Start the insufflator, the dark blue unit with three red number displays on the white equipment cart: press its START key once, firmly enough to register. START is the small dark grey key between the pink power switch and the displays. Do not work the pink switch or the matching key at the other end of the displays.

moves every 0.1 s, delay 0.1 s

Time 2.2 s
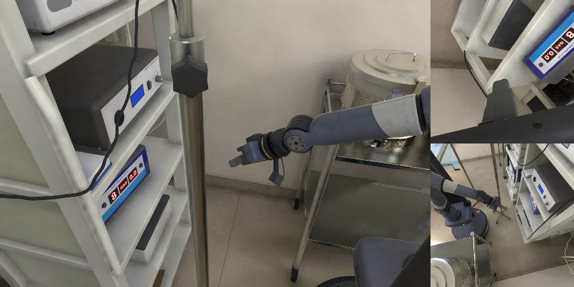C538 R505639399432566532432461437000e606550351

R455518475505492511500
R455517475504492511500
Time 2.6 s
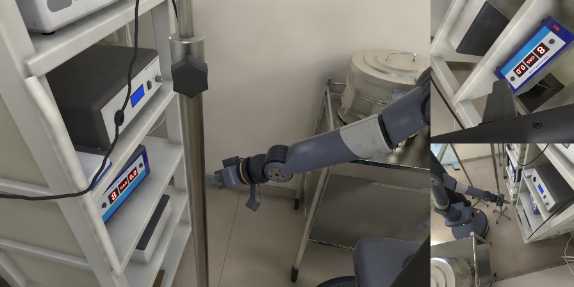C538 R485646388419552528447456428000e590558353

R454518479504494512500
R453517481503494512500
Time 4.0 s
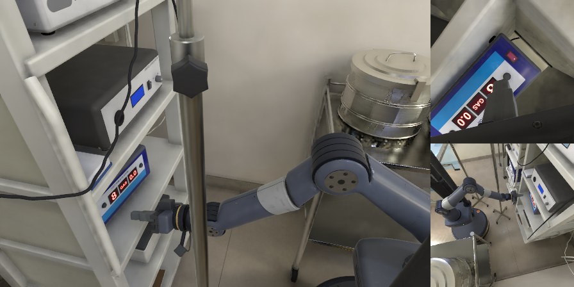C538 R441660375403517519475449418000e558592352

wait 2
R501498501
hold
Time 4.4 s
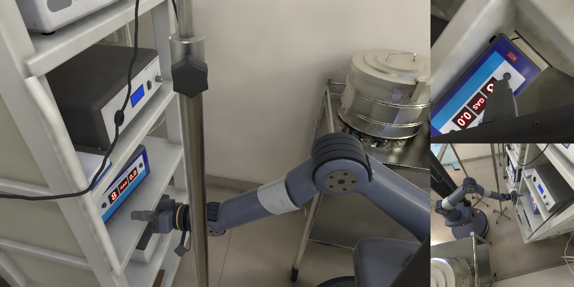C538 R441660375403517519475449418000e558592352

hold
R499499500
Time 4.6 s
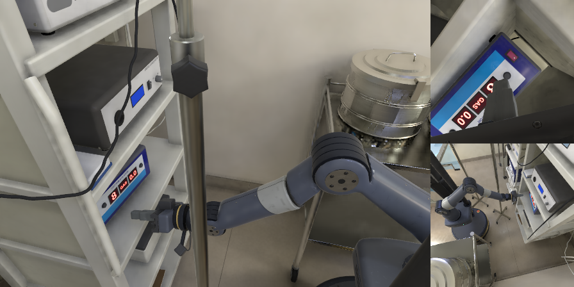C538 R441660375403517519475449418000e558592352

R488498503
R476496506
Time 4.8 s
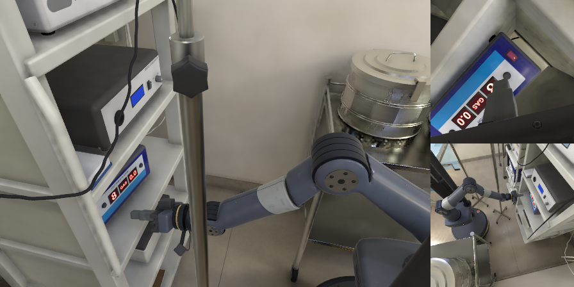C538 R438659376403517519475449418000e557593353

R469497508
R469497508500501500500
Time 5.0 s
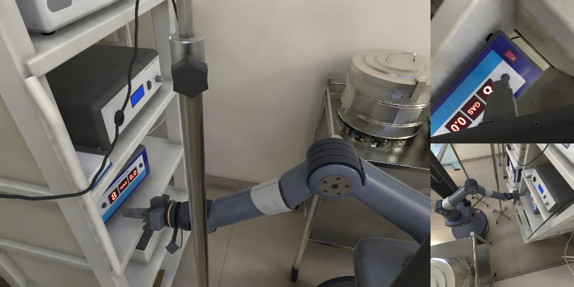C538 R431659377403517519475449418000e555598353

R473499508
R480499506
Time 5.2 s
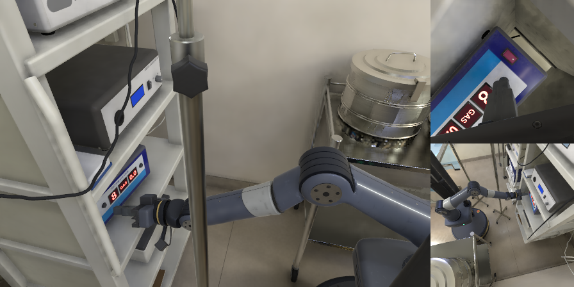C538 R425658379404517520474449418000e552604354

R486500505
R491499503
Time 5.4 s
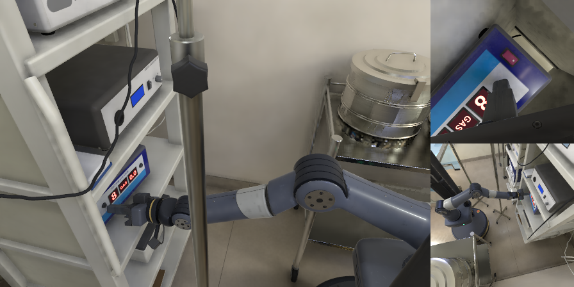C538 R422659380404518520474449418000e551608354

R494499502
R495499502
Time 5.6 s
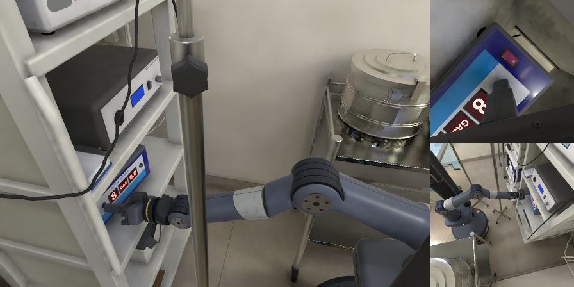C538 R420659381404517520474449418000e551610354

hold
hold
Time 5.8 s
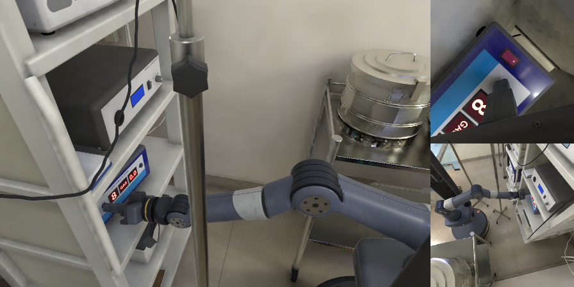C538 R420659381404517520474449418000e551611354

R504499499
R511499497500500500540
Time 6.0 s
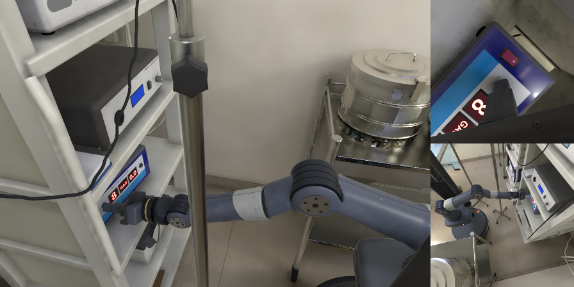C538 R420659381404517520474449418000e551611354

R520497495500500500540
R528494493500500500540
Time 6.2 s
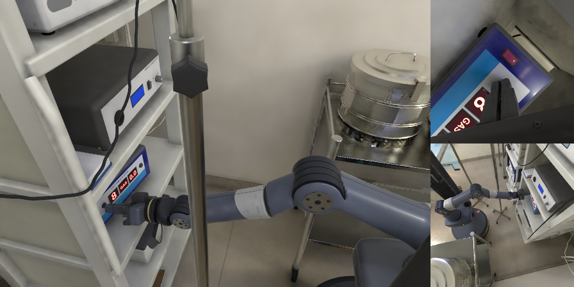C538 R424658380404517520474449418011e552605354

R536491492500500500540
R542491491500500500540
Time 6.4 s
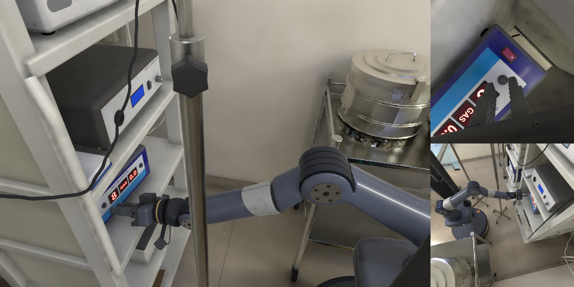C538 R432657378404517520474449418029e555597353

R544491491500500500540
R542492492500500500540
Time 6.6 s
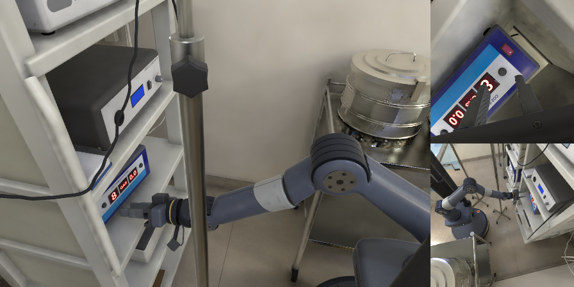C538 R441655376404517520474449418047e560589352

R538492493500500500540
R533493494500500500540
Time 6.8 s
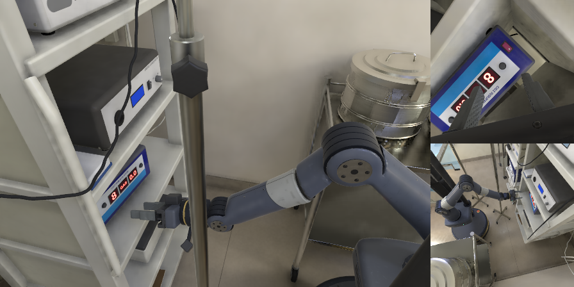C538 R450654374404517520474449418065e563582351

R524495495500500500540
R516497497500500500536
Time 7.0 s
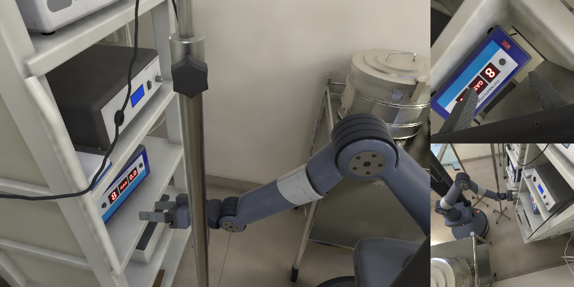C538 R455653373404517520474449418083e566579351

R509498498
hold
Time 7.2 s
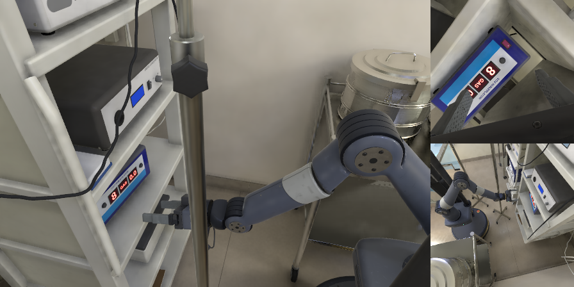C538 R457652373404517520474449418101e567578351

hold
hold
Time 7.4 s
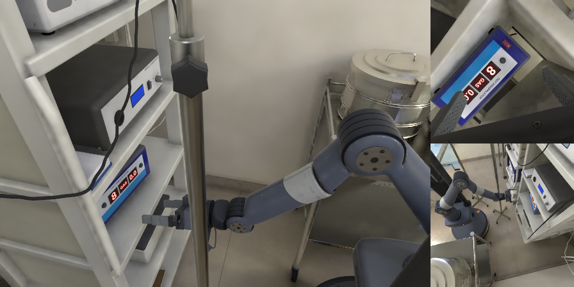C538 R457652373404517520474449418110e567578351

hold
hold
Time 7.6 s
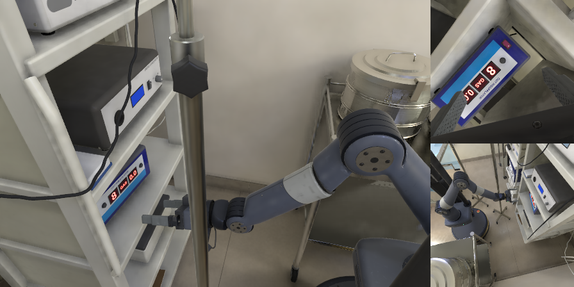C538 R457652373404517520474449418110e567578351

hold
hold
